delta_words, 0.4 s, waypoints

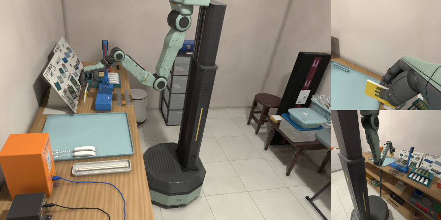R -396 626 1280, -21 93 -30, -95 -26 -15, 1, tips 19 44 148, 30 65 150, 8 64 149, -14 51 67. Base. Camera 836, 5 50 87, 100 -9 0

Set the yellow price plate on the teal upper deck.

R right 55 down 3 away 135 tipaway 1 cw 1 tipleft 3 close 1t501510497i499495498m500494497r500500500 B500500500
